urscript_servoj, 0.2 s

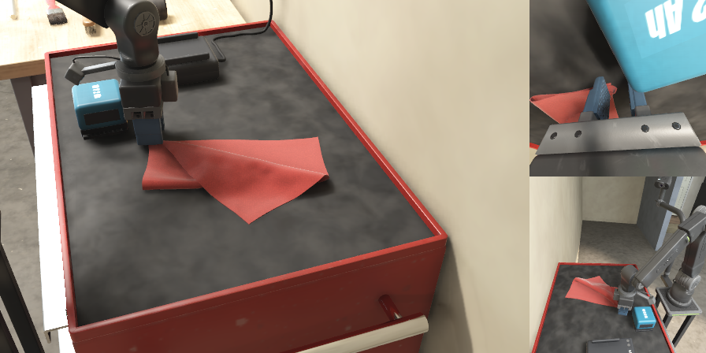R joints -26 12 121 0 47 40, 335 107 975, 0 0 -100, 25 97 0, 28. Camera 266 -672 1493, 24 74 -63, 95 -31 -1
servoj([-0.4481, 0.2137, 2.1127, -0.0033, 0.8130, 0.7035])
rq_move(180)

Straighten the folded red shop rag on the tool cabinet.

servoj([-0.4250, 0.1595, 2.0738, -0.0030, 0.9059, 0.6800])
rq_move(172)
